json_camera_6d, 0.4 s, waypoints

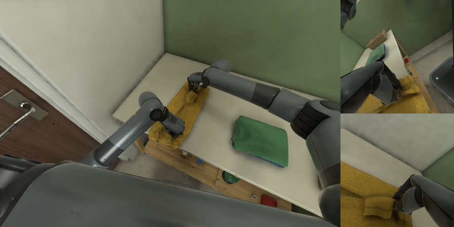R 128 -136 759, 0 54 84, -67 -63 40, 0, tips 16 38 125, 24 53 126, 6 54 125, -13 48 121. L 19 103 620, 0 54 84, -96 -24 15, 0, tips 15 -36 123, 23 -46 123, 6 -48 124, -13 -48 121. Base. Head 11 57. Camera 1402, 0 -54 -84
{"right": {"position": [0.128, -0.136, 0.759], "rotation": [-0.744, 0.561, -0.363, -0.668, -0.625, 0.403], "gripper": 0.000, "thumb": [0.016, 0.038, 0.125], "index": [0.024, 0.053, 0.126], "middle": [0.006, 0.054, 0.125], "ring": [-0.013, 0.048, 0.121]}, "left": {"position": [0.019, 0.103, 0.620], "rotation": [-0.280, 0.809, -0.516, -0.960, -0.236, 0.151], "gripper": 0.000, "thumb": [0.015, -0.036, 0.123], "index": [0.023, -0.046, 0.123], "middle": [0.006, -0.048, 0.124], "ring": [-0.013, -0.048, 0.121]}, "base": [0.000, 0.000, 0.000], "head": [0.199, 1.002]}

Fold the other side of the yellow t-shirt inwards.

{"right": {"position": [0.137, -0.128, 0.764], "rotation": [-0.744, 0.561, -0.363, -0.669, -0.625, 0.403], "gripper": 0.000, "thumb": [0.021, 0.071, 0.109], "index": [0.022, 0.032, 0.116], "middle": [0.006, 0.043, 0.120], "ring": [-0.012, 0.048, 0.121]}, "left": {"position": [0.022, 0.108, 0.624], "rotation": [-0.280, 0.809, -0.516, -0.960, -0.236, 0.151], "gripper": 0.000, "thumb": [0.020, -0.062, 0.112], "index": [0.023, -0.031, 0.116], "middle": [0.006, -0.040, 0.120], "ring": [-0.012, -0.048, 0.120]}, "base": [0.000, 0.000, 0.000], "head": [0.200, 1.002]}
